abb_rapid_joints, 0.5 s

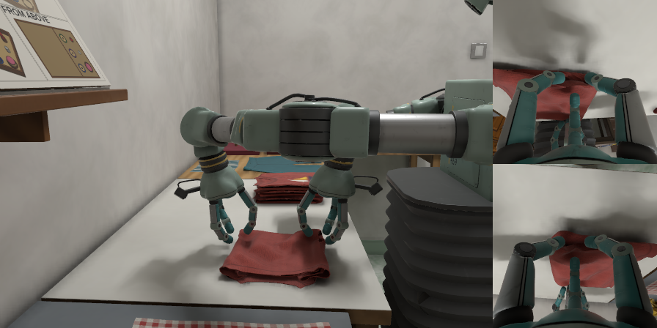R joints 79 11 -79 124 -157 139 171, 377 -4 46, 18 -4 -98, 43 90 4, 37, tips 0 -26 147, 23 13 146, -23 13 146. L joints 92 3 -96 50 -107 111 -44, 566 -4 44, -24 -10 -97, 57 -82 -6, 36, tips 0 26 146, 23 -13 147, -22 -13 146. Torso joints 237. Base. Camera 425 864 368, 13 -97 -20, -99 -12 -2
T_ROB_R: MoveAbsJ [79.5,11.1,-79.5,124.0,-157.4,139.5,170.7], vmax, fine, tool0;
T_ROB_R: g_MoveTo 36.7;
T_ROB_R: Set_thumb [0.0,-26.4,146.5];
T_ROB_R: Set_index [22.8,13.0,146.4];
T_ROB_R: Set_middle [-22.9,13.1,146.5];
T_ROB_L: MoveAbsJ [91.9,2.6,-96.5,50.3,-106.8,111.2,-43.7], vmax, fine, tool0;
T_ROB_L: g_MoveTo 36.4;
T_ROB_L: Set_thumb [0.0,26.3,146.5];
T_ROB_L: Set_index [22.9,-13.0,146.7];
T_ROB_L: Set_middle [-22.2,-13.2,146.2];
Set_torso [236.6];
Set_base [0.0,0.0,0.0];

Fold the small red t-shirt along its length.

T_ROB_R: MoveAbsJ [83.1,11.1,-76.4,127.0,-153.5,140.7,167.9], vmax, fine, tool0;
T_ROB_R: Set_thumb [0.0,-26.6,146.8];
T_ROB_R: Set_index [22.9,13.1,146.4];
T_ROB_R: Set_middle [-23.0,13.3,146.6];
T_ROB_L: MoveAbsJ [95.3,2.0,-97.4,47.2,-105.4,114.9,-50.3], vmax, fine, tool0;
T_ROB_L: g_MoveTo 36.2;
T_ROB_L: Set_thumb [0.0,26.6,145.7];
T_ROB_L: Set_index [23.3,-13.2,146.6];
T_ROB_L: Set_middle [-22.1,-13.2,146.3];
Set_base [0.0,-0.2,0.0];
